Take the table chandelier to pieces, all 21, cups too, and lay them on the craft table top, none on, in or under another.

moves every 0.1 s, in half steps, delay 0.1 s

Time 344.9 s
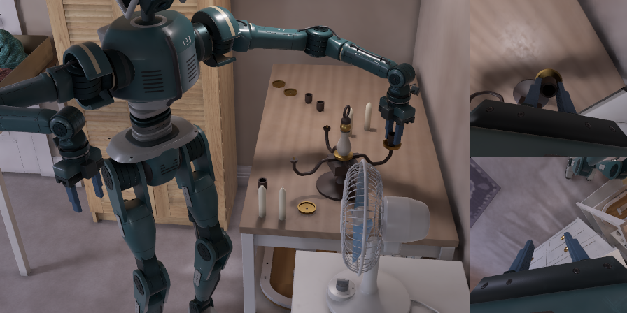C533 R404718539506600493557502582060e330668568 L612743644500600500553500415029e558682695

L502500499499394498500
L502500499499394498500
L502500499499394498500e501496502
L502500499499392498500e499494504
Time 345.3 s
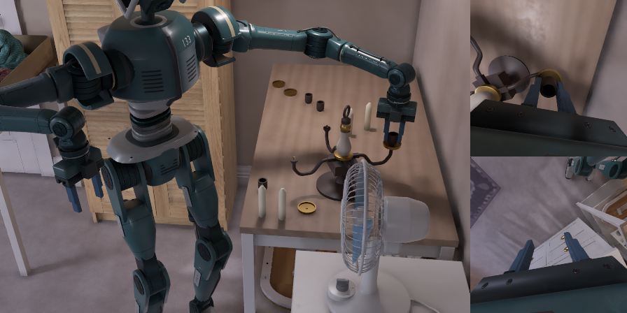C533 R404718539506600493557502582060e330668568 L612743644500600501597500476029e558683695

L502500499499394498500
L502500499499392498500
L500502500501394498500
L500500500501396498500
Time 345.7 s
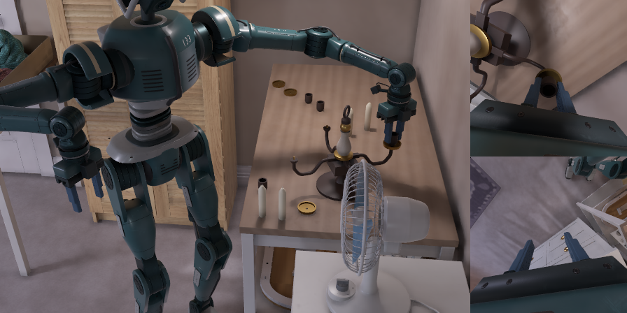C533 R404718539506600493557502582060e330668568 L612743643499600501580500560029e558683695

L500500500499394498500
L500500500499394498500e501498504
L500500500500394500500e501496502
L500500500500394500500
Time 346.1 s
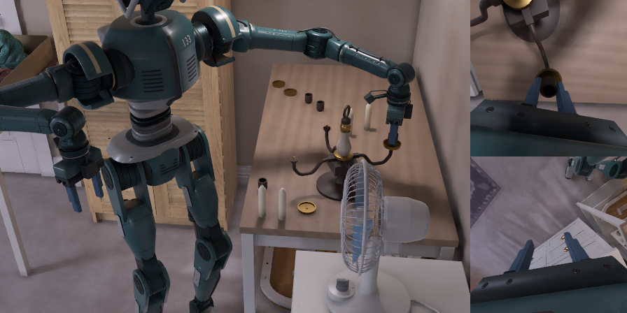C533 R404718539506600493557502582060e330668568 L613743643499600501514500599029e558683695

L500500500500394500500
L500500500500392500500
L499502498500394500500
L499502498499392498500
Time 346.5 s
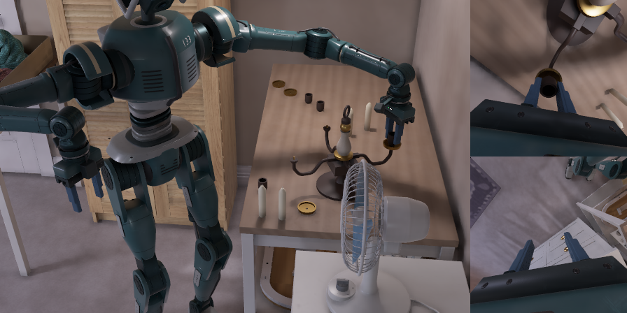C533 R404718539506600493557502582060e330668568 L613743643499600501440499580029e558684695

L499502498499394498500e501498502
L501502498499394498500e501496502
L502502499499396498500
L502502499499406498500
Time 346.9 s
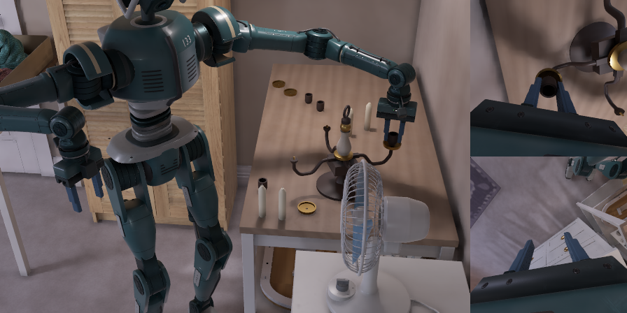C533 R404718539506600493557502582060e330668568 L614743644498600500401498515029e558684694

L501502498499420498500
L501502498499440496500
L502502499499462496500
L502502499499482498500
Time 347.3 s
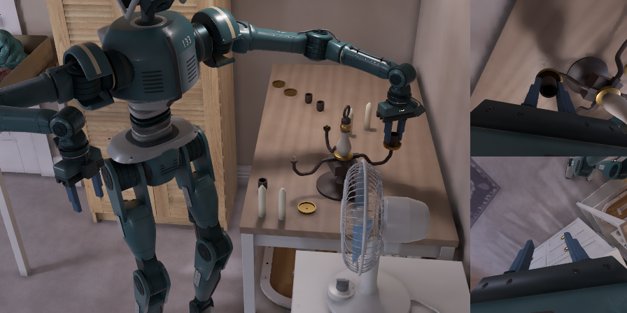C533 R404718539506600493557502582060e330668567 L613743644499600500406499466029e558684694

L502502499499494498500
hold
hold
L502500499499500498515
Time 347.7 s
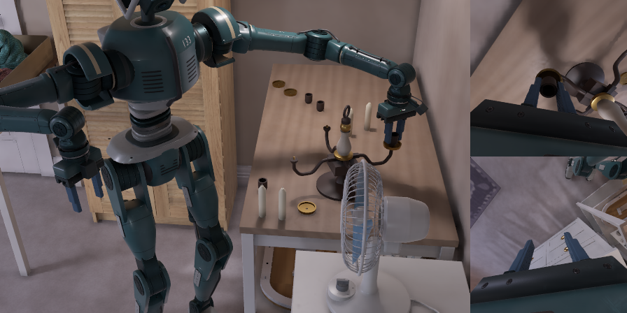C533 R404718539506600493557502582060e330668567 L613743644499600499409499459029e558685694

L501498498499500498513
hold
hold
hold
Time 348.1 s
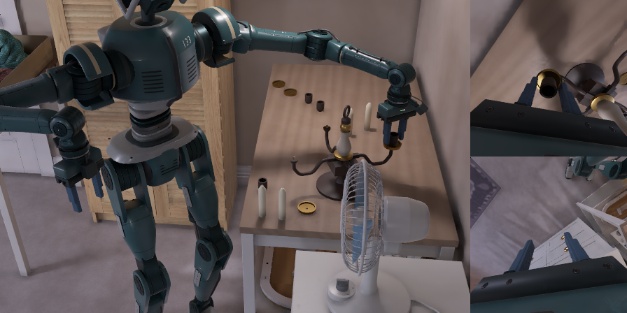C533 R404718539506600493557502582060e330668567 L614743644500600499409499459042e558684695

hold
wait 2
L500500500500518500500
L500502500500538500500
L500502500500562500500
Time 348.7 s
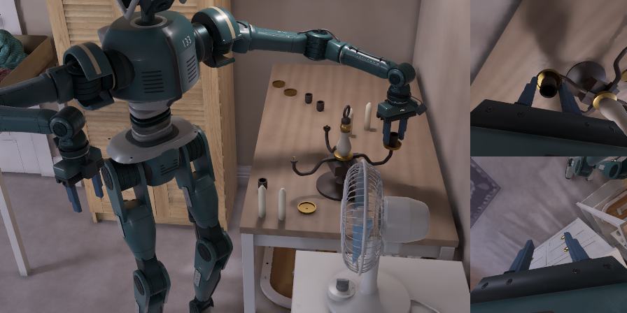C533 R404718539506600493557502582060e330668567 L614743644500600499404499471042e558684695

L500500500500582500500
L500500500500596500500e502492499
L500500500500604500500e502490499
L500500500500606500500
